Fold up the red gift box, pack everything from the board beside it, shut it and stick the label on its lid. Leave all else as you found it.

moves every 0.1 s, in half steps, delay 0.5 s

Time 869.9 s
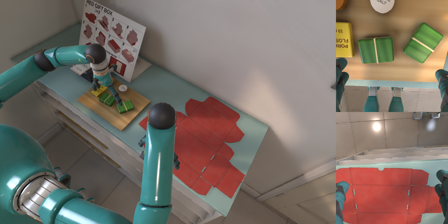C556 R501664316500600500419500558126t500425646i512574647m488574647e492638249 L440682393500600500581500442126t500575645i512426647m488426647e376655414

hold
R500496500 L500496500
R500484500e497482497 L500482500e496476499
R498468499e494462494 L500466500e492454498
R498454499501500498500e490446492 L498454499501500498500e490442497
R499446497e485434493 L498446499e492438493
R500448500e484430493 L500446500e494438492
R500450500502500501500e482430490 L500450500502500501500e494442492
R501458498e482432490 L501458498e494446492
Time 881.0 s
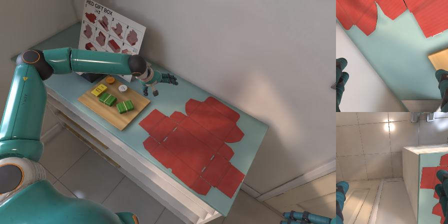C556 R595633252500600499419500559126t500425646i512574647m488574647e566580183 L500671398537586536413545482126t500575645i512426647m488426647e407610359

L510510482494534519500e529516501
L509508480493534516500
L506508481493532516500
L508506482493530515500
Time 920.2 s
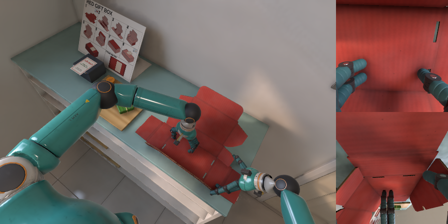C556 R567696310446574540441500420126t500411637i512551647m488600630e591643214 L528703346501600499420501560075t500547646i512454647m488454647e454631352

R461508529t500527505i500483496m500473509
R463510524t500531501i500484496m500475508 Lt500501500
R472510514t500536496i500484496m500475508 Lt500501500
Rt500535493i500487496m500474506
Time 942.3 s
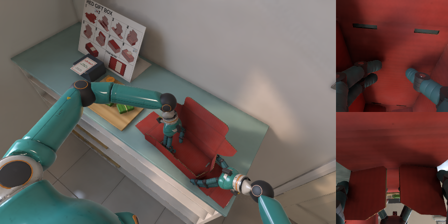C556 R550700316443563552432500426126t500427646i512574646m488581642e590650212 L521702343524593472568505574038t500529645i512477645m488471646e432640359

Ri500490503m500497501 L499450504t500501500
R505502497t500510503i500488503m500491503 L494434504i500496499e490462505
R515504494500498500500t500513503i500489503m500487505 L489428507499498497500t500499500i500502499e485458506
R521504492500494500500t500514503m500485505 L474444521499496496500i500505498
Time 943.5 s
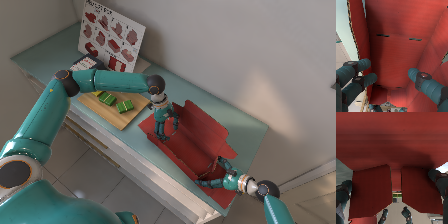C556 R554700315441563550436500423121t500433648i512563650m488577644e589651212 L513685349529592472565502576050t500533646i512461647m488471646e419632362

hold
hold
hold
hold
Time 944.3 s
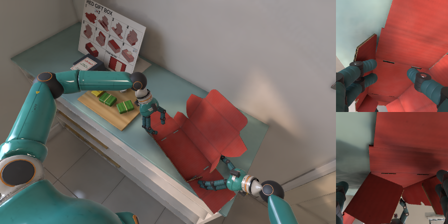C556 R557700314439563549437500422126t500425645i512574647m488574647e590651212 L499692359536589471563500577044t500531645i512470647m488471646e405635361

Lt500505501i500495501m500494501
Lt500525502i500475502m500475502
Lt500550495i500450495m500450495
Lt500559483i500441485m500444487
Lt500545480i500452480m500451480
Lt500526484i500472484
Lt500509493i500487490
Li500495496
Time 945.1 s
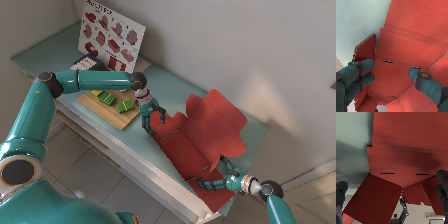C556 R556700314439563548438500422126t500425645i512574646m488574646e590651212 L499692359536589471563500577058t500538647i512463648m488463648e405635361

Lt500504495
R501500498t500502500i500498500m500498500 Lt500501498i500502501m500501500
R516484476497500497500t500510500i500490500m500489500e505474478 L494496504498502499500t500492507i500512507m500511506
R536464447494502494500t500512500i500488500m500488500e509448453 L488490511498504499500t500489510i500513509m500513508
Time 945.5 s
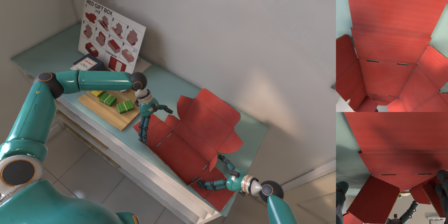C556 R556700314439563548438500422126t500425645i512574646m488574646e589651212 L500692359536589471563500577126t500594632i512406635m488406635e405635361

R527438437484510484500t500511500i500489500m500488500 L485486514499504497500t500488509i500513508m500513508
R495422446471516474500t500508500i500496500m500496500 L483488513499506497500t500487509i500511507m500512508
R474422470467526472500t500506500i500496500m500495500 L482486515499506497500t500487508i500514508m500512508
R468440489466538481500t500501500i500499500m500499500 L481490513498506499500t500490507i500511507m500511507
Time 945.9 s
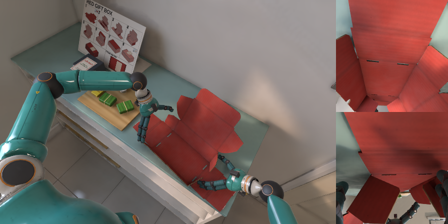C556 R556700314439563548438500422126t500425646i512573647m488574646e590651212 L499692359536589471563500577126t500601626i512399629m488398629e405635361

R469456505468546489500t500504502i500490501m500490501 L482492511498506499500t500491505i500510505m500511505
R470466515470552494500t500500499i500497500m500498500 L479492506497504497500t500492503i500510503m500511503
R468472519473552498500t500503500i500497500m500497500 L479496499497502497500t500492502i500510502m500510502
R468474519475552500500t500516499i500489500m500488500 L479502493497502497500t500494501i500513501m500514501
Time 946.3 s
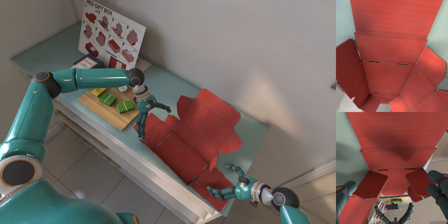C556 R560688302451575544432499426105t500439646i512560647m488560647e591635202 L497689362536588468566500575126t500588637i512414639m488413639e403634361

R470478522475554500500t500499500i500501500m500501500 L480506489495502496500t500495500i500512500m500513500
R469482525475554500500t500496499e489480578 L481506487495502496500t500492500i500511500m500512500
R469486532477554499500t500492499 L488506492497500497500t500490500i500511500m500512500
R469494536479554499500i500503499 L495502496t500491500i500511500m500512500
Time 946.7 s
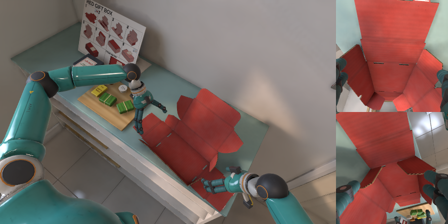C556 R555679301470588537414493449096t500442647i512555647m488555647e592625209 L493687364536587466569500573126t500577644i512425646m488425645e400633360

R467508542479554499500 Lt500492500i500511500m500512500
R467518550482554498500 Lt500492500i500509500m500505500
R466526554482554496500 Lt500491500i500504500m500505500
R467534556484556497500 Lt500490500i500503500
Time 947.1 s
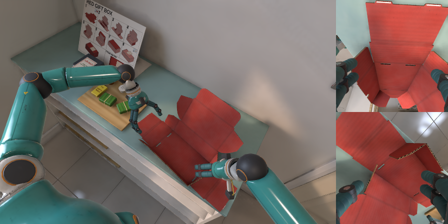C556 R548673306486595527401487493090t500446646i512553647m488553647e591622224 L488688362538585462570501571107t500567646i512442647m488443646e395634359

R471548551487550496500 Lt500490500
R474566542490540497500e459526562 Lt500497500i500506500m500505500
R483588526494526498500e473538537 Lt500502500i500501500m500501500
R493600508498510499500e489550513 Lt500502500i500501500
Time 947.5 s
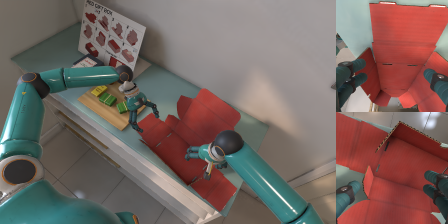C556 R541674315496599516407490534096t500443645i512556647m488555647e585621244 L487688361539584462570500572083t500556646i512455647m488455647e394634359

R499574497 Lt500488499i500508499m500508499
R501532496 Lt500496500i500499500m500498500
hold
R500500500 Lt500503500i500495500
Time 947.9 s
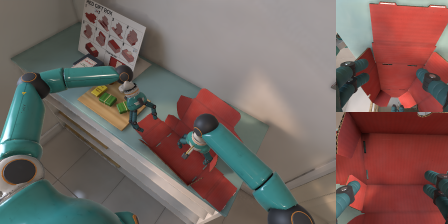C556 R535685326502600505425498566096t500443645i512556646m488555647e575625261 L487688361539584462570500572069t500545646i512458647m488459647e394634359

Lm500498500
hold
hold
R500498500
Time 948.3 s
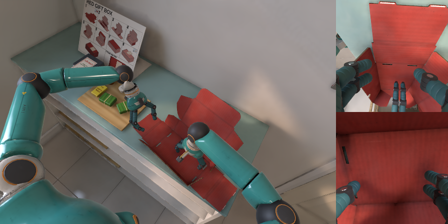C556 R534700327503600504428499570096t500443645i512556646m488555647e573633263 L487688361539584462570500572060t500540646i512463647m488463646e394634359

hold
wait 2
R500510500
R500520500
R500522500
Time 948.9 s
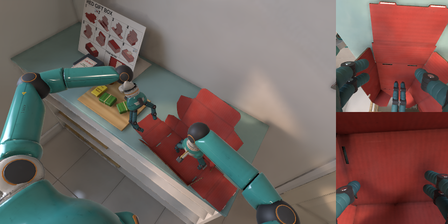C556 R534699327503600504428499570096t500443645i512556646m488555647e574633263 L487688361539584462570500572068t500543646i512458647m488458647e394634359

R501516498
R505508497500498500500
R512506496500496500500
R520506496500492500500
R525506495500490500500
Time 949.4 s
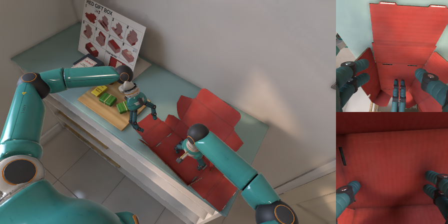C556 R534702327503600504428499570096t500443645i512556646m488555647e573634263 L487688361539584462570500572068t500543646i512458647m488458647e394634359

R527506494500490500500
R525506494500490500500
R522506497500490500500t500498500
R518508497499492502500i500498501
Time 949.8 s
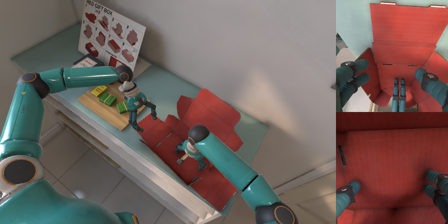C556 R535703327503600505427499569096t500443645i512557646m488555647e574635262 L487688361539584462570500572068t500543646i512458647m488458647e394634359

R513512498t500498500i500497501
R507518498t500497500
R505520497i500497501
Ri500497501
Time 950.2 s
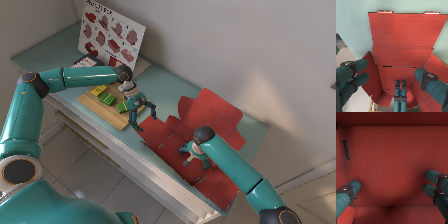C556 R540703326503600505422499562095t500444645i512558646m488555647e576634260 L487688361539584462570500572068t500543646i512458647m488458647e394634359

hold
Rt500497501i500497501
L500504500
L492520487499498497500
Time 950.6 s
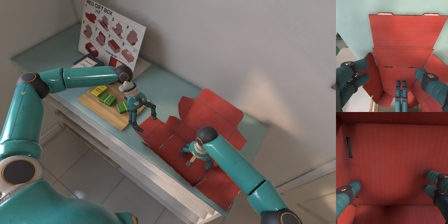C556 R541703326502600504420499561096t500444645i512557646m488556647e576635259 L487688361539584462570500572068t500543646i512458647m488458647e394634359

Ri500497501 L483538475497496497500
L478546470496494494500
L480544470496494494500
Rt500496500 L499534472
Ri500497501 L521522475
L530512478e521506507
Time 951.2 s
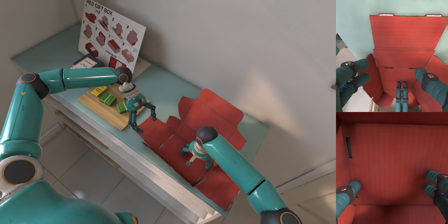C556 R541703326502600504420499561096t500443646i512556647m488556647e576635259 L486690360539584462569500572068t500543646i512458647m488458647e393634359

Ri500497501 L530506485e521502507
L529500501
L529500520
L531500527498500499500
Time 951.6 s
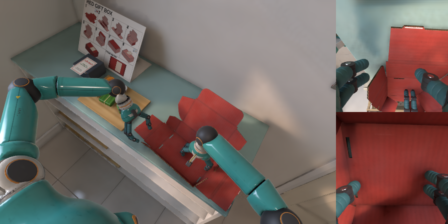C556 R541703326502600504420499561096t500443646i512556647m488556647e576635259 L482699354543581461567500575068t500543646i512458647m488458647e387638356

Rt500496499 L532500523497500497500
L534498519497500497500
L535498514497498497500
L537496504497498495500m500502500
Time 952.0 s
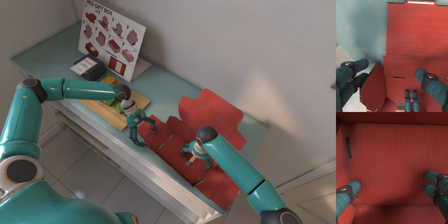C556 R541703326502600504420499561096t500443646i512556647m488556647e576635259 L489701350543581461567500574068t500543646i512458647m488458646e392639358

L538496493497500495500m500503500
Ri500497500 L537498485497500497500
L537498478497500497500e524502504
L536498474m500501501
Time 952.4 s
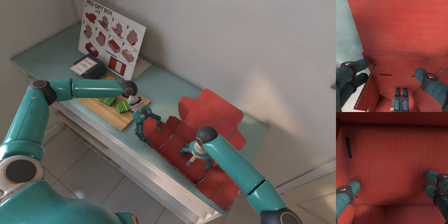C556 R541703326502600504420499561096t500443645i512556647m488556647e576635259 L495701355544580459567501574069t500543646i512458647m488456646e398642359

R508520496t500497501 L531496476497498497500
Ri500497501 L499496502497498497500m500500501
L464498534497500497500
L444502555
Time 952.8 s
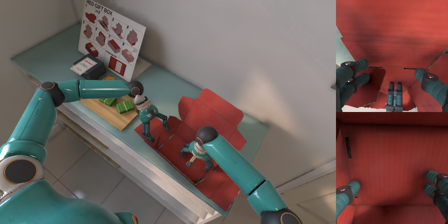C556 R541703326501600505420498561096t500443645i512556647m488556647e576635259 L503700354547578458567500574067t500543646i512458647m488459646e404645360

L447506560m500499500
L467508567m500499499e494494500
Ri500497501 L494508570503500503500
L526508561
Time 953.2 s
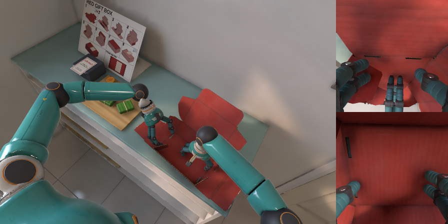C556 R541703326502600504420499561096t500443645i512556646m488556647e576635259 L507699350549575456567500575067t500543646i512458647m488460647e406645360

L546510547503500505500
Rt500496499 L536508526
L516504509
hold
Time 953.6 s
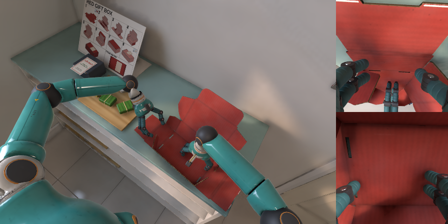C556 R541703326502600504420499561096t500443646i512556646m488556647e576635259 L497699363549575455567500574067t500543646i512458647m488459647e401645359

hold
hold
hold
Rt500497500 L503502503
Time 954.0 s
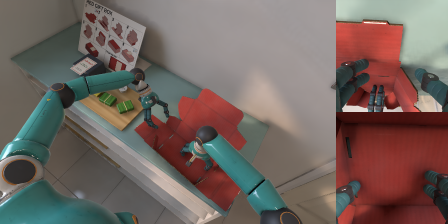C556 R541703326502600504420499561096t500443646i512556646m488556647e576635259 L503701373547577456567501574068t500543646i512458647m488458646e412646360

hold
Ri500497502
hold
hold
Rt500497501i500497501 L511502491500498500500
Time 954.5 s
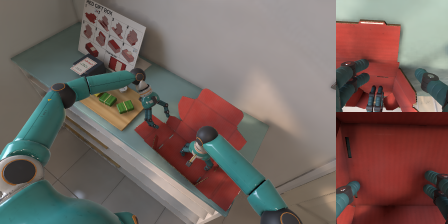C556 R541703326502600504420499561096t500443645i512556646m488556647e576635259 L503701373547577457567500574068t500543646i512458647m488458646e412646360

L521502482
L524500478
L518498478500502500500
Ri500497500 L501498479500514500500
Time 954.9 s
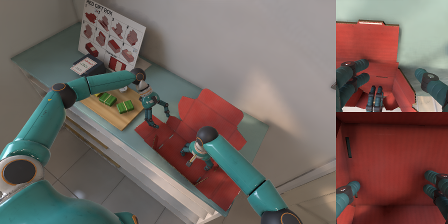C556 R541703326501600505420498561096t500443645i512556647m488556647e576635259 L503701373547577457567500574068t500543646i512458647m488458646e412646360

L485496480500524500500
L480494479498526499500e499494502
L481494475496520499500e493492502
Rt500497499 L487492470498512499500
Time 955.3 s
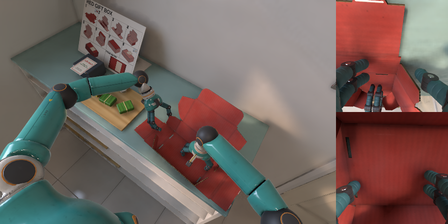C556 R541703326502600504420499561096t500443646i512556647m488556647e576635259 L507701370548577457566500575068t500543646i512458647m488458646e413647360

L493490468
L504490463501496503500t500498500
Ri500498501 L515490461504488506500
L523494463508484507500
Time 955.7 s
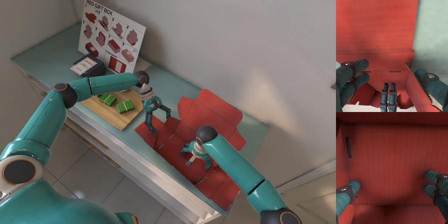C556 R541703326502600504420499561096t500443646i512556647m488556647e576635259 L503700365541576450577500564069t500544646i512458647m488458646e414646360

L531498464510482508500
L537502464510482509500
L539504464510484509500
L538506468509490511500e539484504
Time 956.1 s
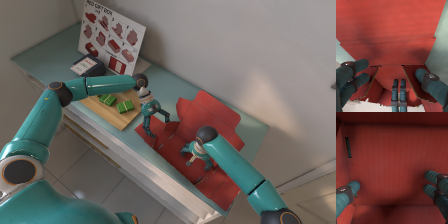C556 R541703326502600504420499561096t500443645i512556646m488556647e576635259 L502697357540577450577500563068t500544646i512458647m488458646e410645360

L536506474507496511500e546486502
Rt500497501 L530506480508500509500
L521506486506500506500m500499501
L511506491
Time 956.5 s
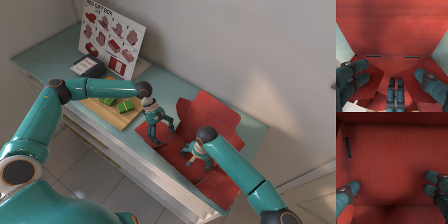C556 R541703326502600504420499561096t500443645i512556646m488556647e576635259 L508697350541582461569500572067t500543646i512458647m488458646e411642361

L507504498501500503500
Lt500501499
hold
Lt500506500i500496500m500495500
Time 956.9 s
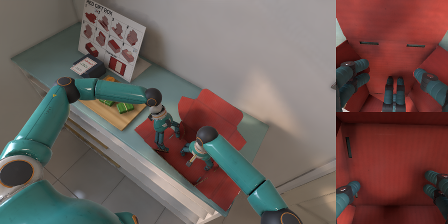C556 R541703326502600504420499561096t500443645i512556647m488556647e576635259 L515698344536588468566500575066t500542646i512458647m488459646e419639361

L504506499t500516500i500488500m500485499
Rt500496499 L506512496501502503500t500522499i500485500m500478498
L506512494t500520498i500488500m500479498
L508508496t500514498m500485498
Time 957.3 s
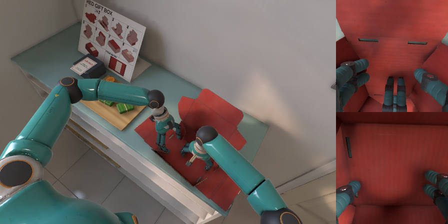C556 R541703326502600504420499561096t500443646i512556647m488556647e576635259 L516698343535589469566500575067t500542645i512458647m488458647e421639361

L506506500
hold
Ri500497500 Lt500504499m500496499
L504504499t500502500m500498499
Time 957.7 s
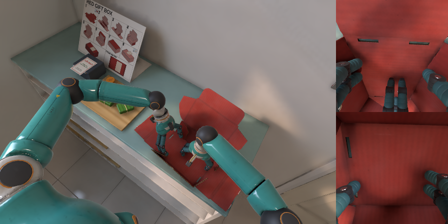C556 R541703326502600504420499561096t500443646i512556647m488556647e576635259 L516700342534589469567500574096t500558645i512446647m488443647e422640361

Lt500492502i500503500m500503501
L502504501500500500500t500482503i500509501m500511503
Ri500498501 L488496511497500497500t500473502i500516501m500519503
Rm500500499 L472486527492500491500t500475500i500516501m500519502
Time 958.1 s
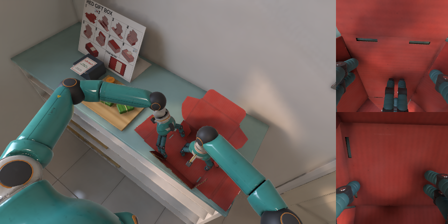C556 R541703326502600504420499561096t500443645i512556647m488556647e576635259 L517700342534589470567500575109t500566644i512442647m488436646e423640361

Rt500497500 L457466543487500487500t500487499i500509500m500511500
Rt500497501 L445450552487500487500t500502500i500499500m500502499
L442440557495498496500t500511500i500492500m500495499e437464500
L441440552503492509500t500515500i500490499m500492499
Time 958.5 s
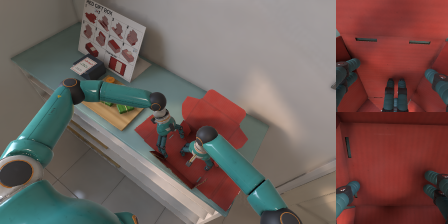C556 R541703326502600504420499561096t500443645i512556646m488556647e576635259 L517700342534589470567500575092t500554646i512447647m488442647e423640361

Ri500497501 L452450543503476518500t500517499i500486499m500487499
L464468534497458522500m500490499
L475484524494448525500
L486490512492444525500
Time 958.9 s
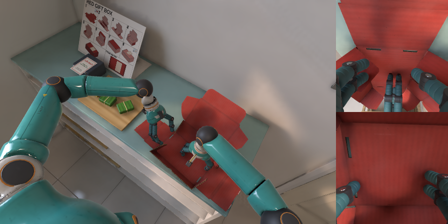C556 R541703326502600504420499561096t500443645i512556646m488556646e576635259 L506692352541583463566500575066t500540646i512457648m488456648e411639361

L491492508493444523500e496472499
L491494508493444521500e503474499
Ri500498502 L493494508491444520500e504480499
Rt500496499 L493494508491444522500e513478500
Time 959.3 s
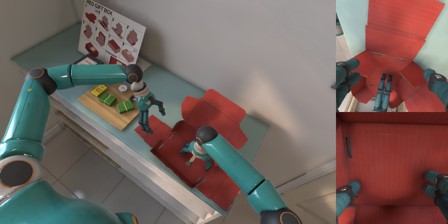C556 R541703326502600504420499561096t500443646i512556646m488556646e576635259 L496682360537589472547508588097t500557646i512443647m488444647e402630361

L494496506491446522500e516482501
L493492508493446521500
L493494508491444520500
Ri500497500 L493494508491444522500
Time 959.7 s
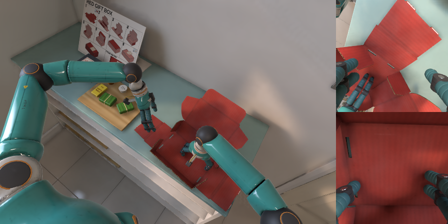C556 R541703326502600504420499561096t500443646i512556646m488556646e576635259 L493680362532593482505518598099t500559646i512442647m488442647e401624361

L493494508491444522500
Ri500498500 L493494508493448521500
Rt500497500 L496496505496468513500
hold
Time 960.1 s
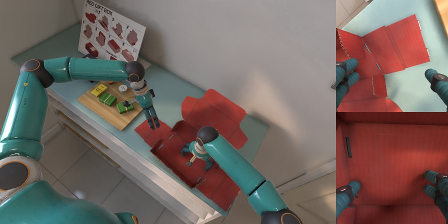C556 R541703326501600505420498561096t500443645i512556647m488556646e577635259 L491679364523596487462521590099t500559646i512442647m488442647e404620361

hold
hold
Lt500503500i500498500m500497500
Lt500508501i500492501m500492501
